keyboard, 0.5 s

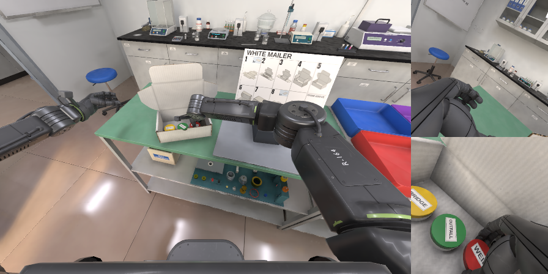R -55 459 484, 0 100 0, -18 0 98, 43, tips 13 10 104, 18 65 105, 4 66 105, -10 61 102, -23 61 91. L -362 307 478, 75 29 59, 62 -2 -78, 53, tips 13 -6 104, 18 -72 105, 3 -72 105, -10 -72 102, -23 -74 92. Base. Head 0 48. Camera 1274, 0 75 67, 100 0 0

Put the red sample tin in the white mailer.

R> z3 thumb -1 -20 3 index 1 13 2 middle 0 9 2 ring 0 4 1 little 0 2 0 L> x1
